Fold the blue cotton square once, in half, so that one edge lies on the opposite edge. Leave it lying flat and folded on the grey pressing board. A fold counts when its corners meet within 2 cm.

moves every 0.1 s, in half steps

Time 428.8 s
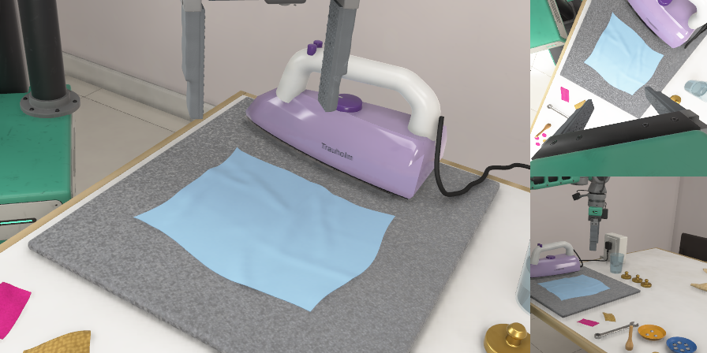C534 R503569377500600500597500523110e423509422

R500500500500500500460
R495500510500506500460
R487500524500516500460
R477502542500526500500
R470508554500534500460
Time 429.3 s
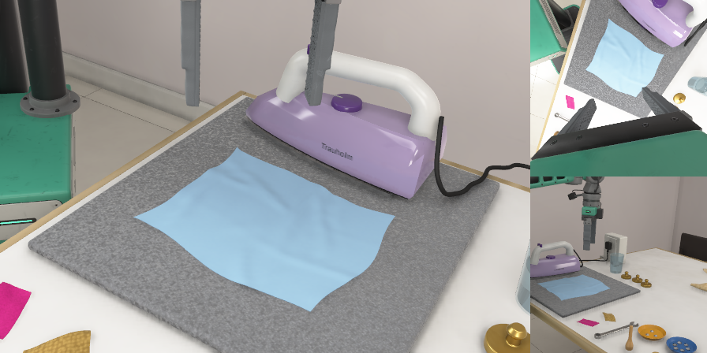C534 R500569383500600500599500511095e421509424

R466516563500538500460
R464522564500540500460
R466528563503542501460
R466532560503542501460
R469540556501542502467
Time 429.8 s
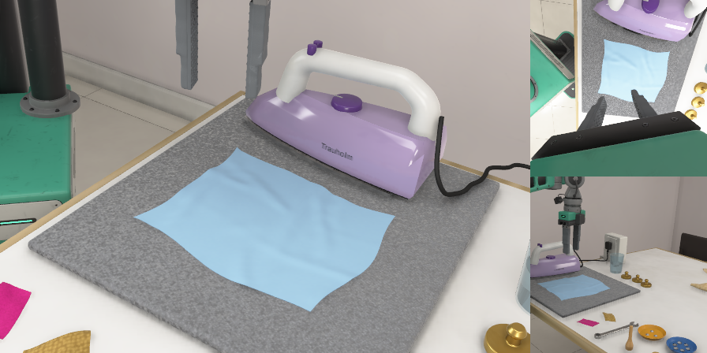C534 R492575398501600500597499476050e411516431

R470546554501540502500
R474550546501540502500
R477550540501538502500
R484548531501532502500
R487542522501524502500
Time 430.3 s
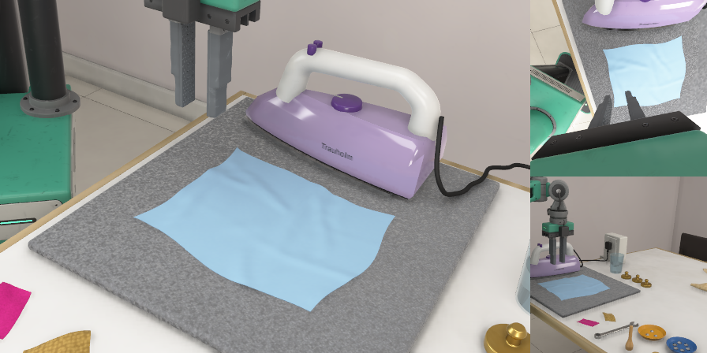C534 R487586408500600500585500447031e407527434

R493528511500516500500
R496514505
hold
R500500500
hold
R501506502
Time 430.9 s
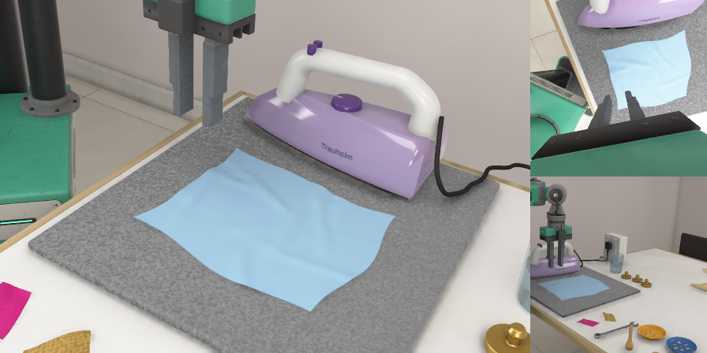C534 R486589409500600500582500443031e406530434

R504526507
R510550513
R510554513501500502500
R507534507
hold
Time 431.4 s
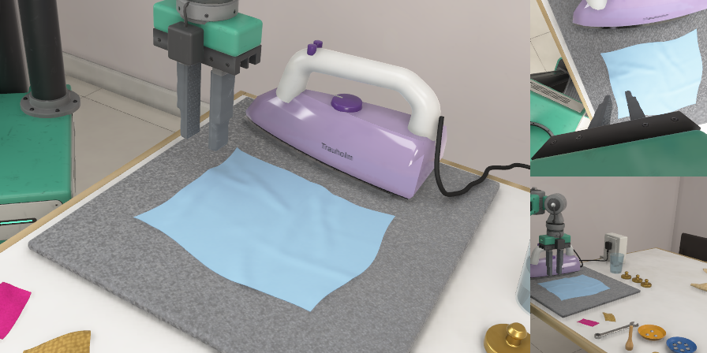C534 R488598411499600500582501443031e411538434

R500502500
hold
hold
hold
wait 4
R502500499
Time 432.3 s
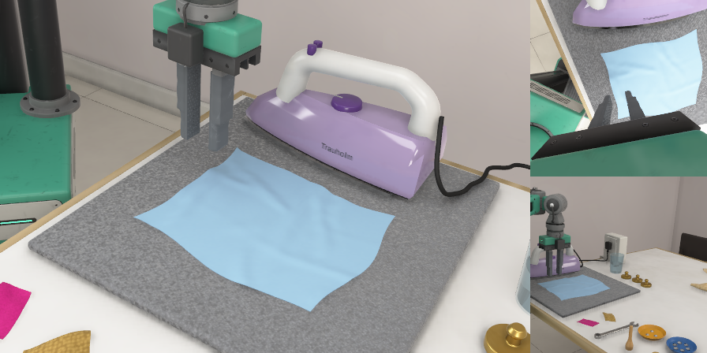C534 R488598411499600500582501443031e412539434

hold
hold
R500500500
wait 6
R502500499
R502502499
hold
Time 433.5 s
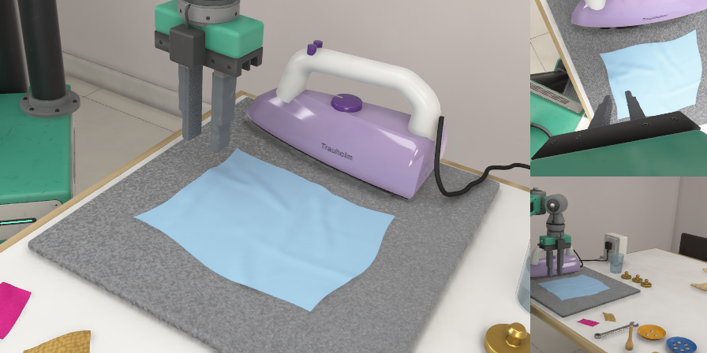C534 R488599411499600500582501443031e413539434

hold
hold
Re510500501
Re507502500
hold
hold
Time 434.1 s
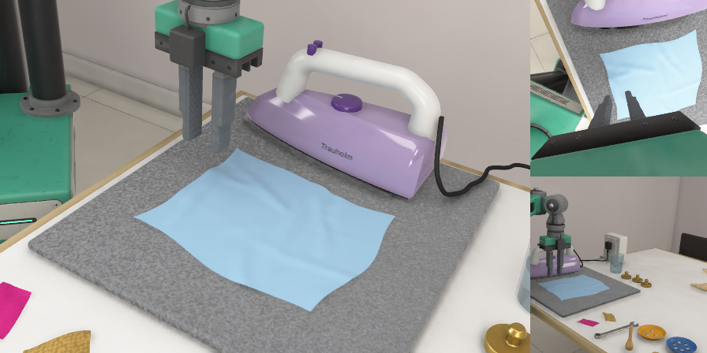C534 R488599411500600500582500443031e414539434

hold
hold
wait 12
R499476503
R499454505
R499446505499500498500
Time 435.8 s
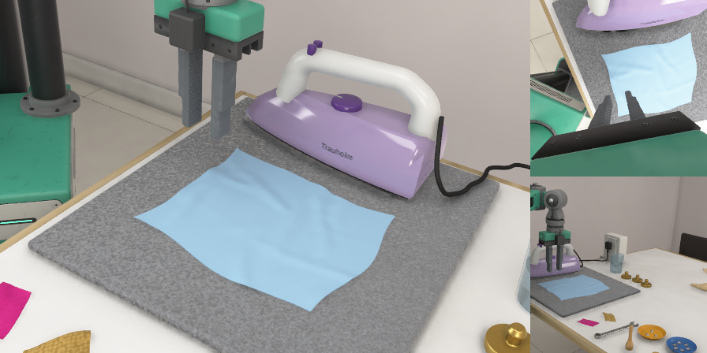C534 R488593411500600500582500443031e414535434

R499458505
R499474503e479476501
hold
hold
hold
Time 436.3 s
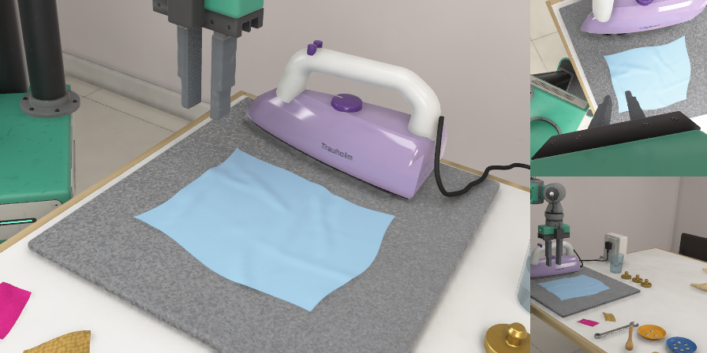C534 R488589412500600500582500443031e411529434

R500502500
R500510500e500508500
R500524500e500524500
R500540500e500540500
R500552500e500554500
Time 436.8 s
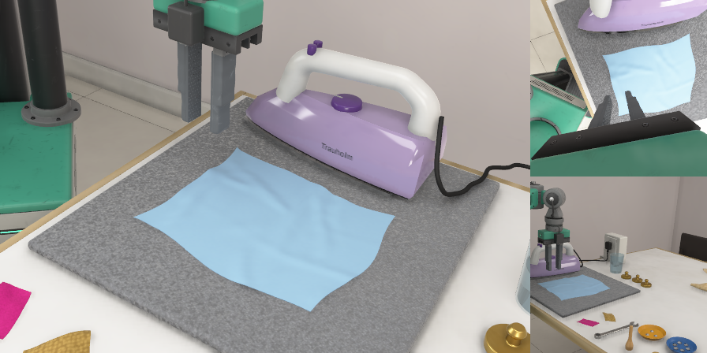C534 R488594412500600500582500443031e411534434

R500560500e500558500
R500554500e500554500
R498548501e500548500
R500542500e500544500
R500544500e500544500
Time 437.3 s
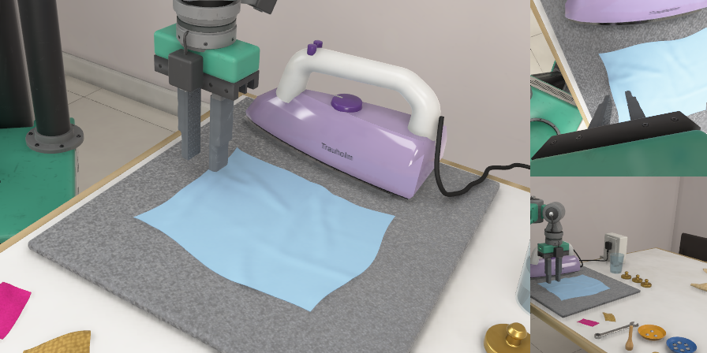C534 R488607412500600500582500443031e411547434

R500538500e497538499
R500522500e497524499
hold
hold
hold
R500504500
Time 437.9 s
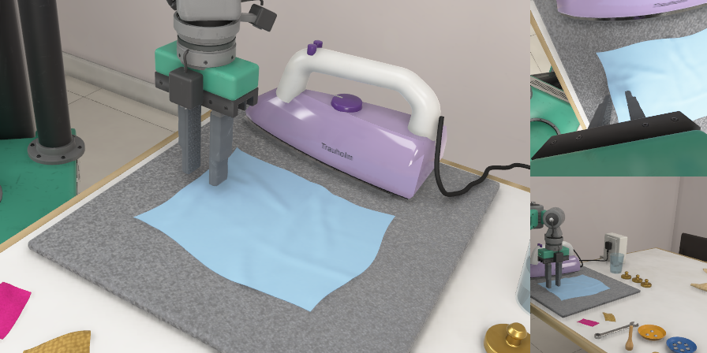C534 R488611412500600500582500443031e410552434

R500508500
R500510500
R500510500
R500508500501500502500
R498506501
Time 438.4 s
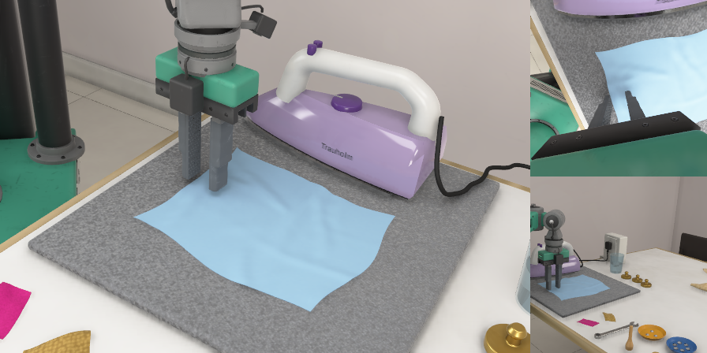C534 R488613412499600500582501443031e411554434

R500504500
R500504500
R500506500
R500506500
R500506500
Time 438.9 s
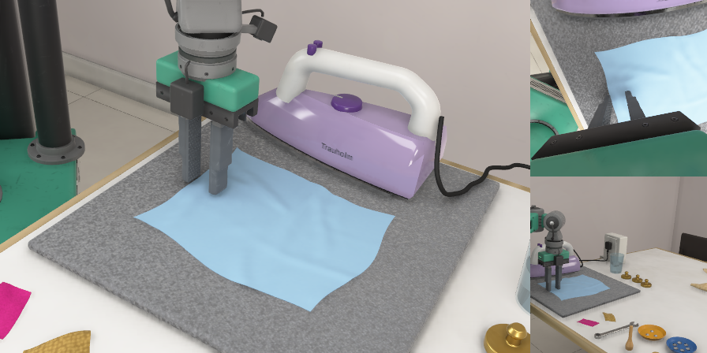C534 R488614412499600500582501443031e411555434

R500506500
R500506500
R500506500
R500508500
hold
